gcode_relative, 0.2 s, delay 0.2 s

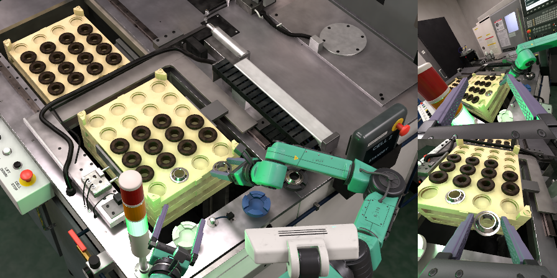R 564 -217 124, 78 8 -62, 10 -100 0, 55. L 372 60 372, 63 -76 -12, -76 -58 -31, 80. Camera -296 513 1686, 49 -38 -79, -62 -79 0

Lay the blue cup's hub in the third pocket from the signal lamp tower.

T1 G91 G1 X21.9 Y7.1 Z-0.7 A0.2 B-0.2 C0.8 S43.3
T2 G91 G1 X0.2 Y0.3 Z-0.1
